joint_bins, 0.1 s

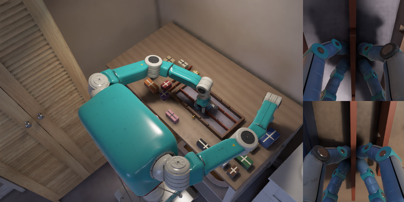R joints 72 28 -62 33 76 -81 -29, 624 -285 26, 0 0 -100, 71 71 0, 11, tips 0 -13 123, 12 0 122, 0 12 124, -13 0 123. L joints 76 14 -74 70 -104 84 -65, 468 -8 29, 0 0 -100, -71 -70 0, 20, tips 0 17 123, 17 0 123, 0 -17 124, -18 0 123. Torso joints 454. Base. Camera -121 -517 1261, 27 50 -82, 77 -62 -13

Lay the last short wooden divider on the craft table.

130 131 129 133 128 124 130 57 128 124 128 132 128 128 128 133 128 124 128 128 128 128 128 128 128 128 128 21 128 127 128 127 128 128 128 130 128 129 128 128 128 128 128 128
